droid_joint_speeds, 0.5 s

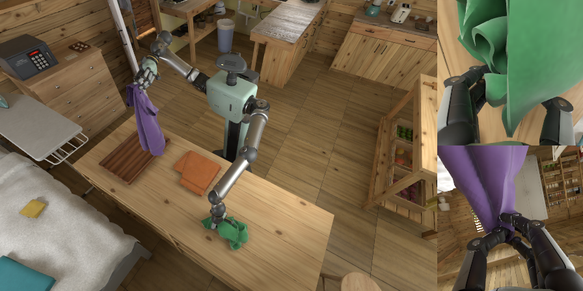R joints 155 57 -94 111 -72 3 58, 551 -233 682, 91 24 -34, -20 97 17, 1, tips 0 -7 144, 23 -7 142, 0 12 149, -23 -8 142. L joints 92 23 -129 40 -63 29 -61, 686 361 21, 0 0 -100, 100 8 0, 54, tips 0 41 145, 23 -37 146, 0 -31 147, -23 -30 147. Torso joints 732. Base. Camera 1009 566 1312, -50 -34 -80, -58 81 2

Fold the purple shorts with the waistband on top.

[0.00, 0.00, 0.00, 0.00, 0.00, 0.00, 0.00, 1.00, 0.000, 0.000, 0.000, 0.000, 0.000, 0.000, 0.000, 0.000, 0.000, 0.000, 0.000, 0.000, 0.00, 0.00, 0.00, 0.00, 0.00, 0.00, 0.00, 0.71, 0.000, -0.011, 0.000, 0.000, 0.010, 0.000, 0.000, 0.014, 0.000, 0.000, 0.014, 0.000, 0.000, 0.000, 0.000, 0.000]
